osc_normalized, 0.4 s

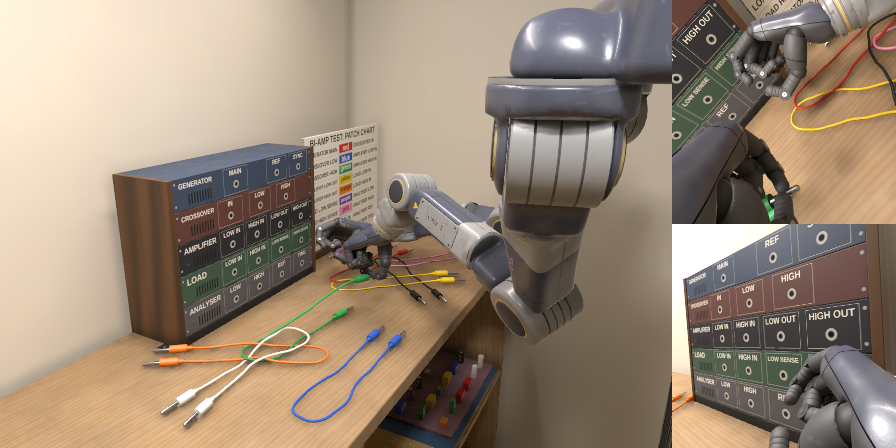R 602 -237 901, 12 87 -48, 78 21 58, 11, tips 17 28 106, 17 65 108, 6 43 75, -10 40 66, -22 39 60. L 462 -177 889, 1 -1 -100, -95 32 -1, 0, tips 17 -38 105, 19 -52 108, 6 -45 63, -10 -42 56, -22 -41 51. Base. Camera 5 737 1311, 49 -83 -28, -86 -51 -1

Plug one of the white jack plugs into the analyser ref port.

[0.000, 0.000, 0.000, 0.000, 0.000, 0.000, 0.77, 0.000, 0.000, 0.000, 0.000, 0.000, 0.000, 0.000, 0.000, 0.000, 0.000, 0.000, 0.000, 0.000, 0.000, 0.000, -0.382, -0.105, -0.187, 0.008, -0.006, -0.203, 1.00, 0.000, 0.000, 0.000, 0.000, 0.000, 0.000, 0.000, 0.000, 0.000, 0.002, -0.010, -0.004, 0.000, 0.000, 0.000, 0.000, 0.000, 0.000]
